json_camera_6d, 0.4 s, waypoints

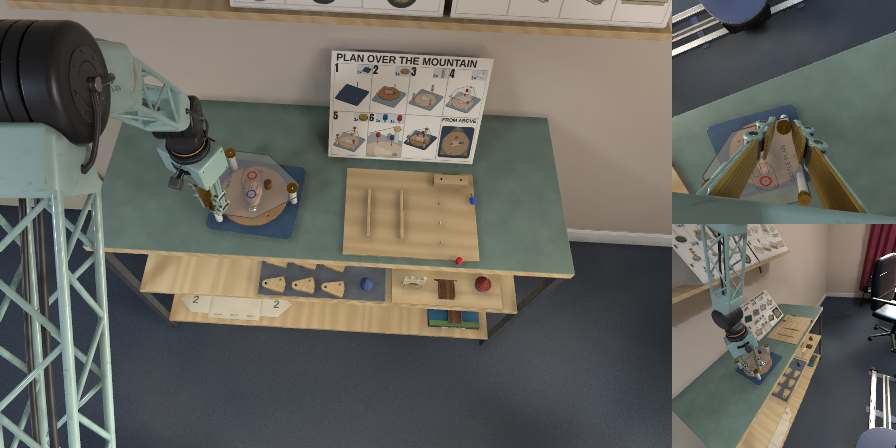R -314 -55 1264, -1 45 89, -85 -47 23, 34. Base. Camera 2021, 1 -46 -89
{"arm": {"position": [-0.314, -0.055, 1.264], "rotation": [-0.522, 0.758, -0.391, -0.853, -0.470, 0.228], "gripper": 0.034}, "base": [0.000, 0.000, 0.000]}

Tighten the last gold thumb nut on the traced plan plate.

{"arm": {"position": [-0.314, -0.055, 1.264], "rotation": [-0.525, 0.757, -0.390, -0.851, -0.472, 0.229], "gripper": 0.019}, "base": [0.000, 0.000, 0.000]}
